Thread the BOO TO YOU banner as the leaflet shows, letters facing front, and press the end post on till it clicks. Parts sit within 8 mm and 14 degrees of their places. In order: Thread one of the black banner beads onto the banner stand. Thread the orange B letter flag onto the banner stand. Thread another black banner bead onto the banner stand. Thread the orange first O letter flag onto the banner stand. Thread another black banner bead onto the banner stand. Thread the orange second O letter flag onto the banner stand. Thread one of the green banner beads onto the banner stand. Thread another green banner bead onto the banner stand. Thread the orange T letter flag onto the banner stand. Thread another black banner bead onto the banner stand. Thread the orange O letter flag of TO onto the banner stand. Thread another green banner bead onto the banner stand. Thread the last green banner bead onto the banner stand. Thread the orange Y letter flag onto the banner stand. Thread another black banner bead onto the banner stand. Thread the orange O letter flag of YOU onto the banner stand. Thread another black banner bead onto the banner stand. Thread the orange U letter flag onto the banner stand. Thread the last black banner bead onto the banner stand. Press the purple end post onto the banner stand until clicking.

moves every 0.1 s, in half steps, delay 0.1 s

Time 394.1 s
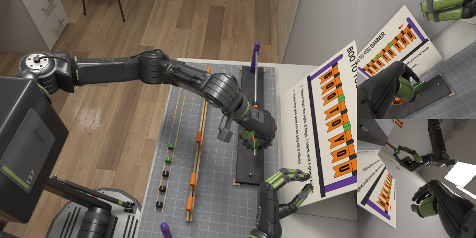C554 R557649315591488541458473587006t515536624i521558625m504558625r487558622l472560609e450662266 L541675354500600500401500515011t516473624i516438626m507455563r489456555l478458551e470654412

Lt499500500m500500506r501502507l500501504
Li499499500m500500506r500502507l500501505
L498494500m499500505r500501506l501501505
L498488502m499501504
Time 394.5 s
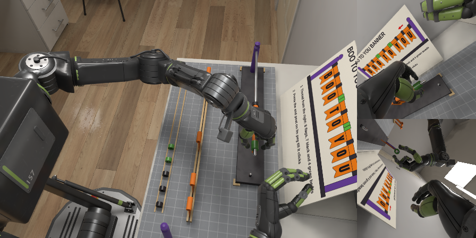C554 R557649315591488541458473587006t515536624i521558625m504558625r487558622l472560609e450662266 L541675354500600500401500515015t515474624i515432625m507456571r490460563l478460556e470654412

L498480500m500500502l500500502
L498472500m500500502
L496464504
L494458512
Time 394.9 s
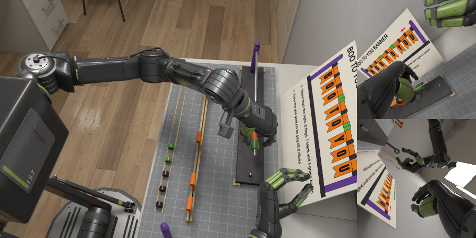C554 R557649315591488541458473587006t515536624i521558625m504558625r487558622l472560609e450662266 L541670354500600500401500515015t515474624i515432625m506457574r490460566l479461559e471653412

L487468530
L480486551
L477500569
L473504577
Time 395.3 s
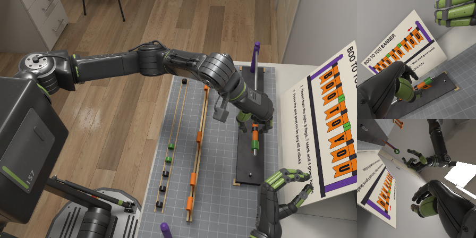C554 R557649315591488541458473587006t515536624i521558625m504558625r487558622l472560609e450662266 L539666362500600500401500515015t515474624i515432625m506457574r490460566l479461559e470651417

L469504581
L471504581
L473504581
L473504581e460502565
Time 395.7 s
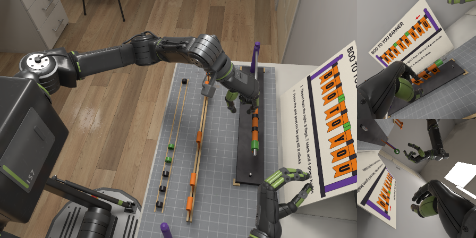C554 R557649315591489541458473587006t515536624i521558625m504558625r487558622l472560609e450661266 L533667381501600500401501515015t515474624i515432625m506457574r490460566l479461559e463654432

L471504581
L471504581
L471506583
L471506583
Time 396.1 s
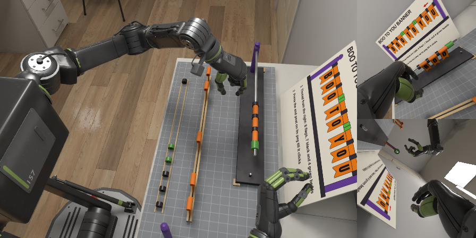C554 R557649315591489541458473587006t515536624i521558625m504558625r487558622l472560609e450662266 L527669399500600500401501515015t515474624i515432625m506457574r490460566l479461559e453655446

L471506583
L469506583
L469506583
L469504585
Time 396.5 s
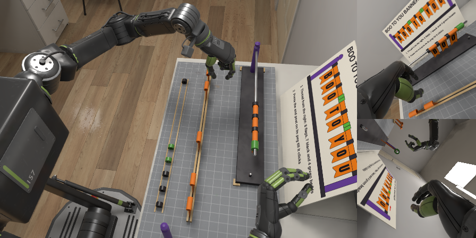C554 R557649315591489541458473587006t515536624i521558625m504558625r487558622l472560609e450662266 L521671418500600500401500515015t515474624i515432625m506457574r490460566l479461559e440654458

L471506581
L473512575
L478526561
L482540543
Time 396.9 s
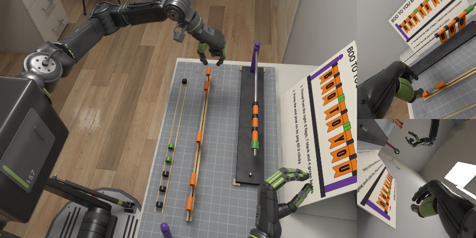C554 R557649315591489541458473587006t515536624i521558625m504558625r487558622l472560609e450662266 L516674436500600500401500515015t515474624i515432625m506457574r490460566l479461559e426649467

L489546524
L496544510
L498538500
L498530498
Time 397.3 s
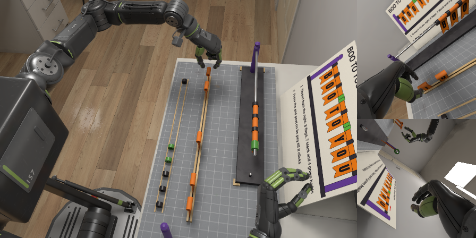C554 R557649315591489541458473587006t515536624i521558625m504558625r487558622l472560609e450662266 L514684441500600500401500515015t515474624i515432625m506457574r490460566l479461559e419646470

L496518498
L496510498
hold
hold
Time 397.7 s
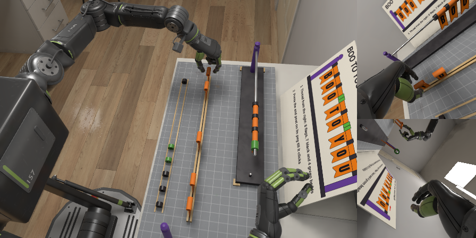C554 R557649315591488541458473587006t515536624i521558625m504558625r487558622l472560609e450662266 L514688441500600500401500515015t515474624i515432625m506457574r490460566l479461559e418646470

hold
L498498498
Lt500496500i500504500
hold
Lt500496500i500505500
Lt499496500i500505500
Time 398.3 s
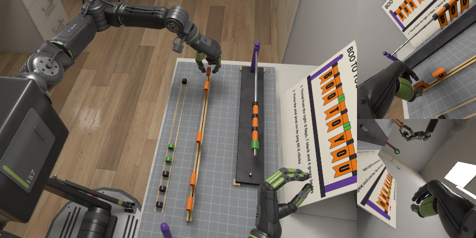C554 R557649315591489541458473587006t515536624i521558625m504558625r487558622l472560609e450662266 L514688441500600500401500515010t515471624i515435625m506457574r490460566l479461559e418647470

Lt500497500i501505500
Lt500497500i501505500
Lt500496500i500505500
Lt500498500i500503500
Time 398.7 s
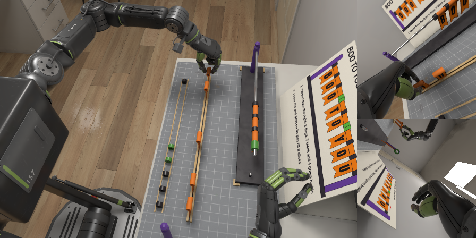C554 R557649315591489541458473587006t515536624i521558625m504558625r487558622l472560609e450662266 L514688441500600500401500515004t515467624i516440626m506457575r490460566l479461559e418647470

Lt500497499i500504499m500500499
Lt501492498i502508497m500500497r500499498l500500498
Lt501489496i502511495r500500497l501500497
Lm500500497r500500497
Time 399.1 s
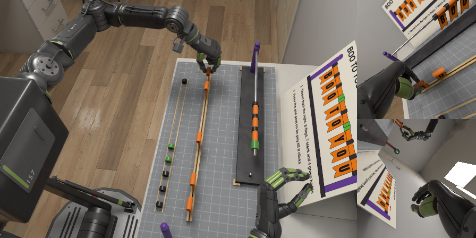C554 R557649315591489541458473587006t515536625i521558625m504558625r487558622l472560609e450662266 L514688441500600500401500515002t515467624i516442625m506457573r490459564l479461558e418647470

L498496498t501488496i501511496m500500497r500500497l501499497
Lm500500497r500500497
Li502511497m500500497r500500497l500500498
Lm500500497r500500497l500500498
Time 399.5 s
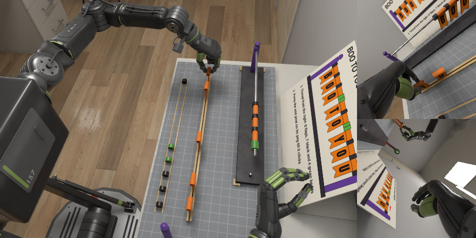C554 R557649315591489541458473587006t515536624i521558625m504558625r487558622l472560609e450662266 L514688441500600500401500515002t515466624i516442625m506456569r490460561l479460555e419647470

hold
Lm500500497r500499498l500499498
L498496496
Lm500500497r500499498
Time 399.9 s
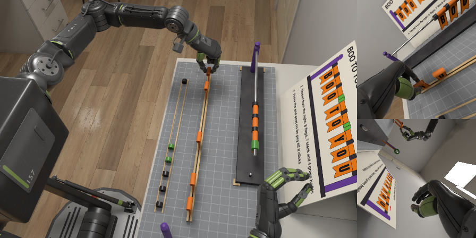C554 R557649315591489541458473587006t515536624i521558625m504558625r487558622l472560609e450662266 L514688441500600500401500515002t515466624i516442625m506456566r490459558l479459552e419647470

hold
Lm500499498r499499499l500499499
hold
hold
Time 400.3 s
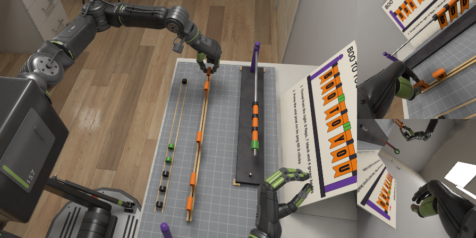C554 R557649315591489541458473587006t515536625i521558625m504558625r487558622l472560609e450662266 L514688441500600500401500515002t515466624i516442625m506456563r490458556l479459551e419647470

L496492498
L496484498
L496474498
L498466496
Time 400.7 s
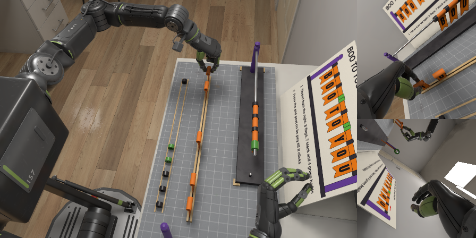C554 R557649315591489541458473587006t515536624i521558625m504558625r487558622l472560609e450662266 L514686440500600500401500515003t515466624i516442625m506455563r490458556l479458551e419647470

L498458494
L507458482
L517468463e541518484
L524478441
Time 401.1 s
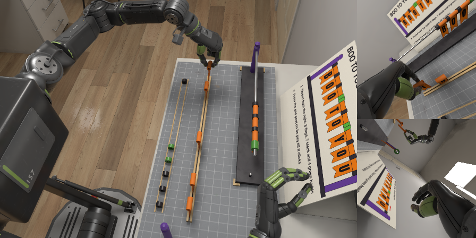C554 R557649315591488541458473587006t515536624i521558625m504558625r487558622l472560609e450662266 L515678438500600500401500515002t515466624i516442625m506455563r490458556l479458551e421647469

L529484427
L531488419
L531488415
L525490411
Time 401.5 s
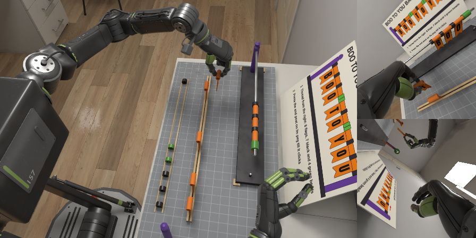C554 R557649315591489541458473587006t515536624i521558625m504558625r487558622l472560609e450662266 L522675422500600500401500515002t515466624i516442625m506455563r490458556l479458551e434653462

L517496409
L509498408
L501498410
L497498410
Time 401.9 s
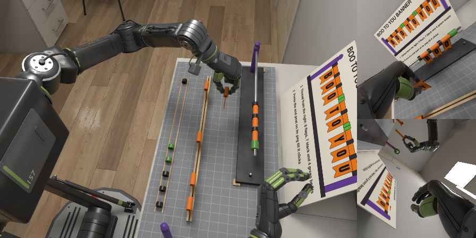C554 R557649315591488541458473587006t515536624i521558625m504558625r487558622l472560609e450662266 L526675402500600500401500515002t515466624i516442625m506455563r490458556l479458551e447657452

L495498412
L495498410t502488497r500499499
L497498408
L499498408e540498439
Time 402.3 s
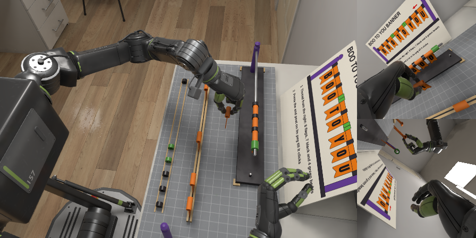C554 R557649315591489541458473587006t515536624i521558625m504558625r487558622l472560609e450662266 L526675382500600500401500515002t515466624i516442625m506455563r490458556l479458551e456659441

L499498408
L497498408
L497498408
L499496410
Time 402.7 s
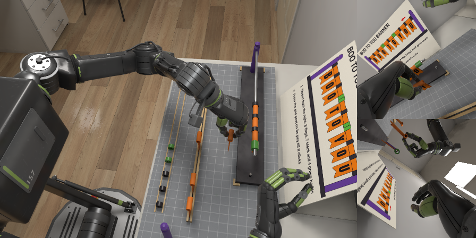C554 R557650315591488541458473587006t515536624i521558625m504558625r487558622l472560609e450662266 L526675362500600500401500515002t515466624i516442626m506455563r490457556l479458551e464659427

L501498414
L513498426
L530496445
L541496466
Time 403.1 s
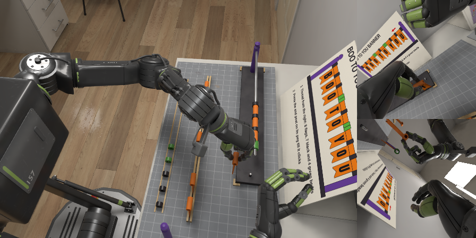C554 R557649315591488541458473587006t515536624i521558625m504558625r487558622l472560609e450662266 L528675344500600500401500515002t515466624i516442626m506455563r490457556l479458551e470658411

L545496482
L538498495
L530496505
L518496507
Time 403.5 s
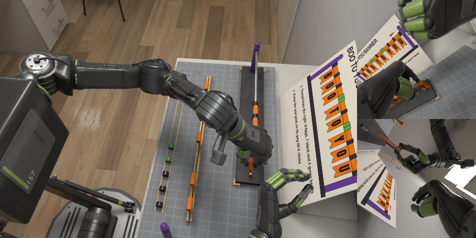C554 R557649315591488541458473587006t515536624i521558625m504558625r487558622l472560609e450662266 L538675341500600500401500515002t515466624i516442626m506455563r490457556l479458551e472655403

L508496506
L502496506
hold
hold
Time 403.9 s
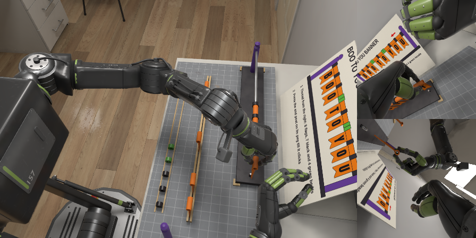C554 R557649315591488541458473587006t515536624i521558625m504558625r487558622l472560609e450662266 L540675342500600500401500515002t515466624i516442626m506455563r490457556l479458551e472654403

hold
Lt503489497
hold
L496500502
hold
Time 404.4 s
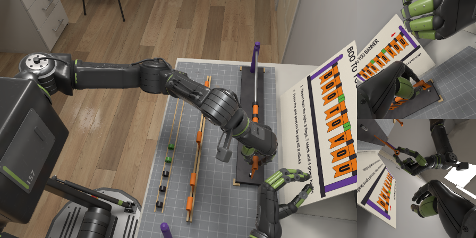C554 R557649315591488541458473587006t515536624i521558625m504558625r487558622l472560609e450662266 L540675342500600500401500515002t516466624i516442626m506455563r490457556l479458551e472654403

hold
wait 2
L496496502
L498496504
L498498506
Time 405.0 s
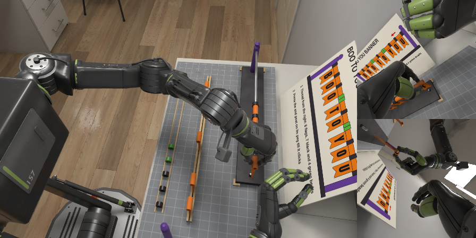C554 R557649315591488541458473587006t515536624i521558625m504558625r487558622l472560609e450662266 L539675342500600500401500515002t516466624i516442626m506455563r490457556l479458551e472655403

L500498506
L500498506
L498498508
L498498508t500489496
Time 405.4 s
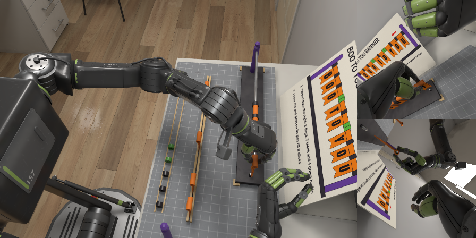C554 R557649315591488541458473587006t515536624i521558625m504558625r487558622l472560609e450662266 L540675343500600500401500515002t516466624i516442626m506455563r490457556l479458551e472655404

L500498510
L499498514e500494512
L499498520
L501496524
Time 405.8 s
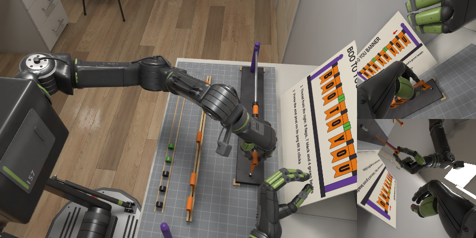C554 R557650315591488541458473587006t515536624i521558625m504558625r487558622l472560609e450662266 L540675346500600500401500515002t516466624i516442626m506455563r490457556l479458551e472655406

L503498528
L501498528
L501498526
L501498522
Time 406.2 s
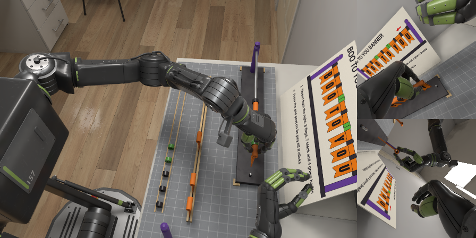C554 R557649315591488541458473587006t515536625i521558625m504558625r487558622l472560609e450662266 L541675352500600500401500515002t515466624i516442626m506455563r490457555l479458551e471655411

L501498516
L500498512
L500498508
L500498506
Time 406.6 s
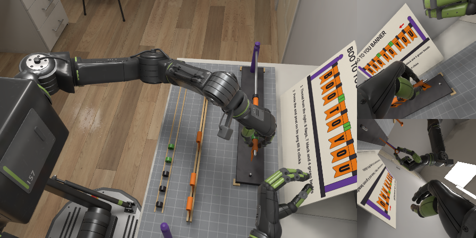C554 R557649315591488541458473587006t515536624i521558625m504558625r487558622l472560609e450662266 L542675356500600500401500515002t515466624i516442625m506455563r490457555l479458551e470655413

hold
L498498502
hold
hold
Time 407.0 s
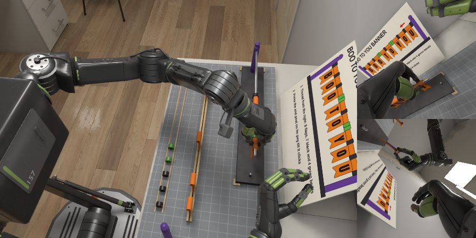C554 R557649315591488541458473587006t515536625i521558625m504558625r487558622l472560609e450662266 L542675357500600500401500515000t516465624i517444625m506455563r490457555l479458551e470655414

Lt501492498i501507497
Lt500497499i500502499
Lt500501500i500499500
Lt500503500i500497500
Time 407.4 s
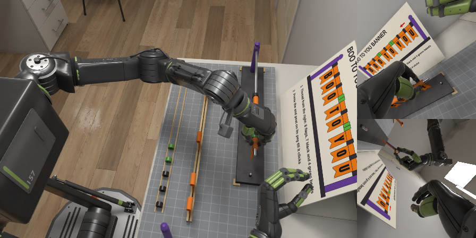C554 R557649315591488541458473587006t515536624i521558625m504558625r487558622l472560609e450662266 L542675357500600500401500515001t516465624i516443625m506455563r490457555l479458551e470655414

Lt500505500i500495500
Lt500511500i499488500m500501505r500502504l500502504
Lt500508500i499490500m500501506r500501505l500503505
Li499494500m500500507r500500506l500502505
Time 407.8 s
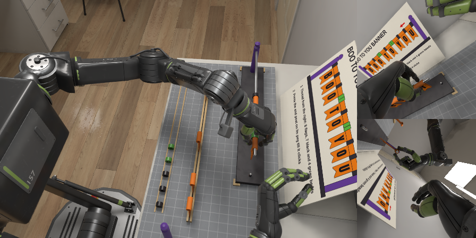C554 R557649315591488541458473587006t515536624i521558625m504558625r487558622l472560609e450662266 L542675357500600500401500515010t515471624i516437625m506456564r490458556l479459552e470655414

Lm500500506r500501506l500501505
L498492500m500500505
L498484500t500500501m500500502r500501503
L496474498m500500502
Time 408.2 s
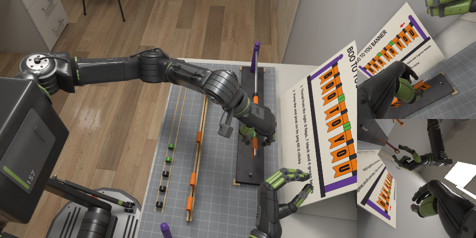C554 R557649315591488541458473587006t515536624i521558625m504558625r487558622l472560609e450662266 L542675357500600500401500515018t515476624i515430625m506456572r490459564l479461559e470655414

L494468500r500500501
L492462506
L487462516
L477476535
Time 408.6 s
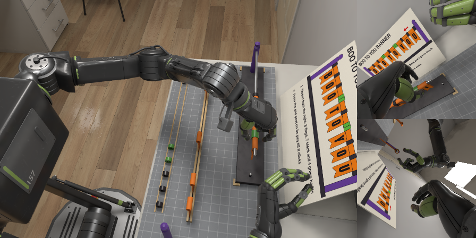C554 R557649315591488541458473587006t515536624i521558625m504558625r487558622l472560609e450662266 L541668357500600500401500515017t515476625i515430625m506457574r490460566l479461559e471652414

L464492553
L457502566
L455506576
L453508578
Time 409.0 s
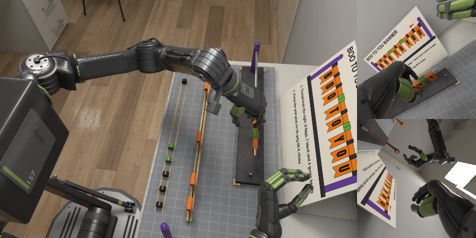C554 R557649315591488541458473587006t515536624i521558625m504558625r487558622l472560609e450662266 L535666368501600500401501515017t515476625i515430625m506457574r490460566l479461559e467653424

L453508576e455506574
L453504576
L453502576
L453502574
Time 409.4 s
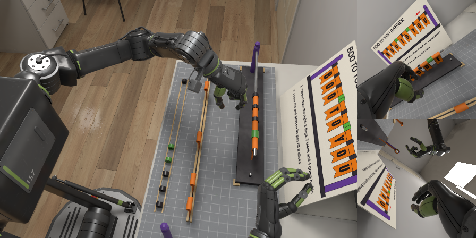C554 R557649315591488541458473587006t515536624i521558625m504558625r487558622l472560609e450662266 L525668386501600500401501515017t515476625i515430625m506457574r490460566l479461559e457655441

L453502576
L453502576
L453502574
L453504572
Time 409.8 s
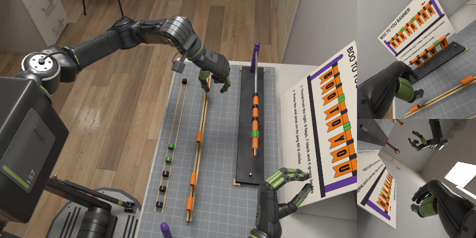C554 R557650315591489541458473587006t515536624i521558625m504558625r487558622l472560609e450662266 L515669403501600500401501515017t515476625i515430625m506457574r490460566l479461559e443655456

L451506572
L451504574
L451504574
L453506574
